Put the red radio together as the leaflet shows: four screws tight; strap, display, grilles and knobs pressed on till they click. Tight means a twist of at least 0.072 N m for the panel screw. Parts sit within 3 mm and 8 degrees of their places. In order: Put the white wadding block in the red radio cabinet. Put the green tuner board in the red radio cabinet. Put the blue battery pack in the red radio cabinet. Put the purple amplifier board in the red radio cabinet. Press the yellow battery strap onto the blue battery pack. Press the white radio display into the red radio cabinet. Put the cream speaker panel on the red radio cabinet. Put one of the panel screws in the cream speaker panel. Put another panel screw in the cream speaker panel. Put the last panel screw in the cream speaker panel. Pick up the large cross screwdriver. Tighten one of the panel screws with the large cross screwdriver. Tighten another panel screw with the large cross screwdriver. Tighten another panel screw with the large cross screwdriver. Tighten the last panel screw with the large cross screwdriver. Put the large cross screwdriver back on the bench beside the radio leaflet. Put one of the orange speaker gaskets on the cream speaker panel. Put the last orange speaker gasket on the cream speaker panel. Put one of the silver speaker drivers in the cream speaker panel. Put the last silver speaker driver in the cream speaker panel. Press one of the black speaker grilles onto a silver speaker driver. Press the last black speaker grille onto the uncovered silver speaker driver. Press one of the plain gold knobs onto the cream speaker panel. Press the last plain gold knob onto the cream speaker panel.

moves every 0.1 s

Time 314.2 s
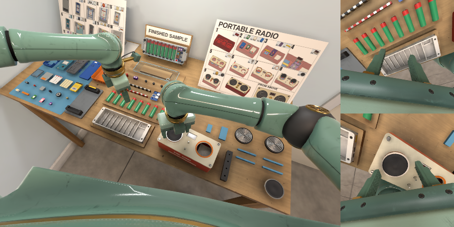C558 R509640315503600501597497525075e574578290 L456628352500600501548501412051e402547312

R533488482500510500500
R541494478500513500500
R544499475500515500500
R545501475500515500500e544500477
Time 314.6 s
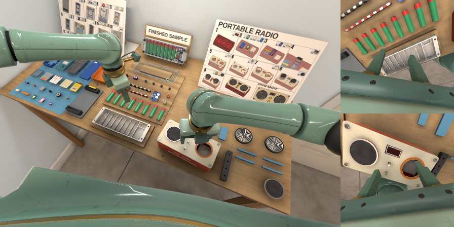C558 R526638305502600502600498506075e592576285 L456628352500600501548501412051e401548312

R546501475499515499500e543499473
R546500474499515499500
R545500474500514500500
R546501475500515500500
